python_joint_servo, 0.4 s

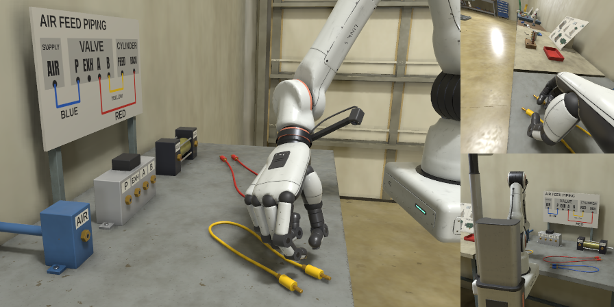R joints -11 17 133 67 43 -112, 438 247 886, -27 22 -94, 64 77 0, 12, tips 24 43 154, 25 90 157, 9 62 105, -14 57 93, -30 55 85. Torso joints 542. Camera 588 891 1232, -2 -97 -26, -100 2 1
arm.servo_j([-0.193, 0.301, 2.313, 1.169, 0.759, -1.952])
arm.gripper.move(0.012)
arm.move_thumb(0.024, 0.043, 0.154)
arm.move_index(0.025, 0.090, 0.157)
arm.move_middle(0.009, 0.062, 0.105)
arm.move_ring(-0.014, 0.057, 0.093)
arm.move_little(-0.030, 0.055, 0.085)
torso.move(0.542)

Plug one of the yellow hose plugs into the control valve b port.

arm.servo_j([-0.226, 0.368, 2.345, 1.360, 0.714, -2.107])
arm.move_thumb(0.024, 0.042, 0.155)
arm.move_index(0.024, 0.090, 0.156)
